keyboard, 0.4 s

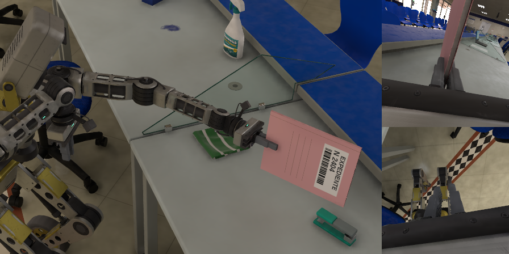R -299 1055 1162, 0 100 1, -23 1 -97, 15. L 305 1162 1343, 81 0 -58, -58 -8 -81, 7. Camera 1346, 2 63 77, 100 -4 0

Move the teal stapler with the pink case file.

L> d3 f41 s2 i3 l2 x7
